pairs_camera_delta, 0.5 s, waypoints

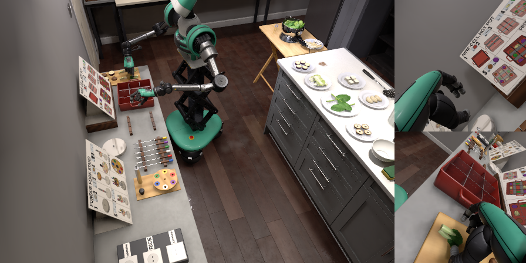R -510 -460 2290, 1 67 74, 19 72 -66, 37, tips 16 13 113, 15 85 121, 6 44 74, -10 40 66, -21 39 60. L -380 -179 1789, -60 71 35, 78 43 46, 31, tips 15 -24 124, 23 -70 125, 6 -70 125, -10 -40 66, -22 -38 59. Base. Camera 1435, 0 -67 -74

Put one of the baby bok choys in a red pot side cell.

R: position x=+0 y=+1 z=+1 rotation rx=+0.0 ry=+0.1 rz=+0.3 grip=-12 thumb thumb_x=+0 thumb_y=+9 thumb_z=-8 index index_x=+1 index_y=-9 index_z=-13 middle middle_x=+0 middle_y=+0 middle_z=-1 ring ring_x=+0 ring_y=+0 ring_z=-1 little little_x=+0 little_y=+0 little_z=+0 | L: position x=+0 y=+0 z=+0 grip=+1 thumb thumb_x=+0 thumb_y=+0 thumb_z=+0 index index_x=+0 index_y=+0 index_z=+0 middle middle_x=+0 middle_y=+1 middle_z=+0 ring ring_x=+0 ring_y=+0 ring_z=+0 little little_x=+0 little_y=+0 little_z=+0 | base forward=+0 left=+0 turn_left=+0.0
